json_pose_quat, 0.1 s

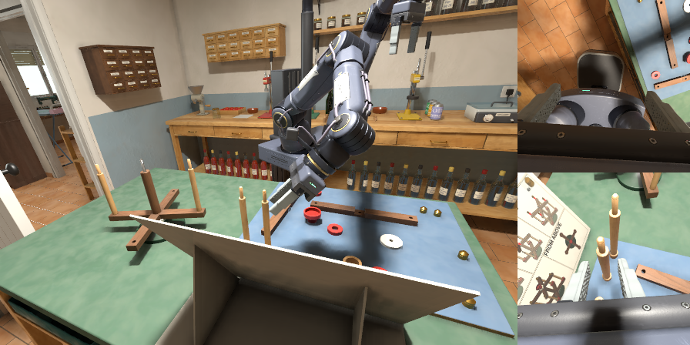R 404 -580 163, -46 -54 -71, -76 65 0, 36. L 378 -8 469, 0 0 -100, 0 -100 0, 110. Base. Camera 766 -880 459, -74 53 -42, 61 79 -7
{"right": {"position": [0.404, -0.580, 0.163], "rotation": [0.347, 0.386, -0.840, 0.161], "gripper": 0.036}, "left": {"position": [0.378, -0.008, 0.469], "rotation": [0.001, -1.000, 0.000, 0.001], "gripper": 0.110}, "base": [0.000, 0.000, 0.000]}

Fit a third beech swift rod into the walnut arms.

{"right": {"position": [0.393, -0.595, 0.154], "rotation": [0.348, 0.387, -0.839, 0.158]}}
